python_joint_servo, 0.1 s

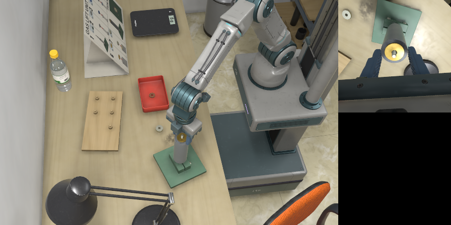R joints -25 27 20 90 -10 65 7, 476 333 218, 0 -1 -100, -64 77 -1, 47. Torso joints 456. Camera 625 968 1341, -9 -54 -83, -99 13 2
arm.servo_j([-0.431, 0.476, 0.343, 1.565, -0.178, 1.135, 0.124])
arm.gripper.move(0.047)
torso.move(0.456)

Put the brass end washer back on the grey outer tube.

arm.servo_j([-0.435, 0.478, 0.341, 1.564, -0.184, 1.136, 0.129])
